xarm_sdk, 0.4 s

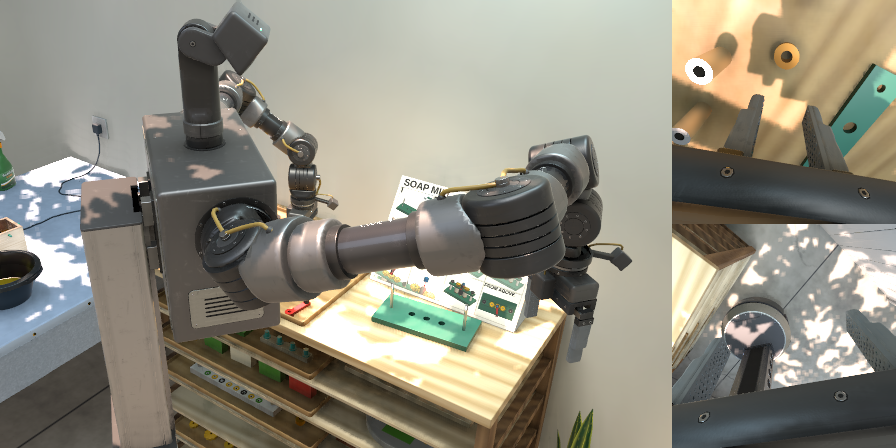R 532 -353 373, 0 0 -100, 0 -100 0, 110. L 365 553 60, 0 0 -100, -59 -81 0, 38. Base. Camera -66 -1075 1029, 27 84 -47, 95 -30 2
right.set_servo_cartesian([532.0, -352.7, 373.3, -180.0, 0.0, 0.0])
right.set_gripper_position(850)
left.set_servo_cartesian([364.8, 552.9, 60.2, 180.0, -0.1, -36.3])
left.set_gripper_position(291)
base.move(0.0, 0.0, 0.0)

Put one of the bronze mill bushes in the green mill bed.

right.set_servo_cartesian([532.5, -353.3, 372.9, -180.0, 0.1, 0.0])
left.set_servo_cartesian([400.0, 535.4, 63.0, 179.9, -0.2, -40.0])
base.move(0.3, 0.0, 0.0)
